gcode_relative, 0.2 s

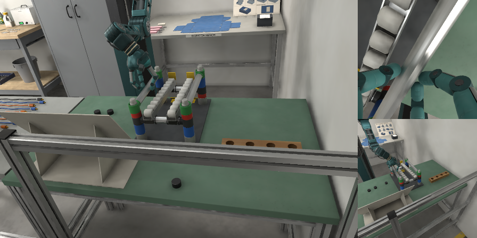R 328 -440 168, 0 0 -100, -94 -33 0, 21, tips 0 -35 152, 9 5 150, -9 5 151. Base. Camera 1073 -1198 664, -51 67 -54, 83 55 -11

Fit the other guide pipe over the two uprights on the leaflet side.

G91 G1 X0.0 Y0.0 Z0.0 A0.0 B0.0 C0.0 S65.7
M100 (thumb) 0.0 -6.1 0.2
M100 (index) 10.5 5.9 0.0
M100 (middle) -12.0 7.1 -1.0
